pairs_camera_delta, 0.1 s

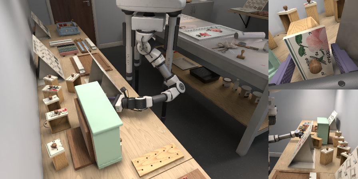R -180 79 1087, -96 1 28, 23 -54 81, 68. Base. Camera 718, 0 -83 -55

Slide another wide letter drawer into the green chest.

position x=+0 y=+0 z=+0 rotation rx=+0.0 ry=+0.0 rz=+0.0 grip=-40 | base forward=+0 left=+0 turn_left=+0.0
